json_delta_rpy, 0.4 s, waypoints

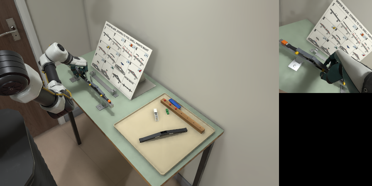R 465 -469 98, 0 0 -100, 19 -98 0, 12, tips 15 27 124, 16 65 126, 6 43 74, -10 40 65, -21 39 59. Base. Camera -604 -260 916, 64 -35 -68, -48 -88 0

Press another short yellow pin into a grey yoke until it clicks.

{"arm": {"position": {"x": 0.1, "y": -1.1, "z": -0.2}, "grip": 0.00, "thumb": {"thumb_x": 0.5, "thumb_y": 5.6, "thumb_z": -0.8}, "index": {"index_x": 0.8, "index_y": -7.4, "index_z": -1.7}, "middle": {"middle_x": -0.1, "middle_y": 0.1, "middle_z": 0.2}, "ring": {"ring_x": 0.0, "ring_y": 0.1, "ring_z": -0.1}, "little": {"little_x": 0.4, "little_y": 0.1, "little_z": -0.6}}}
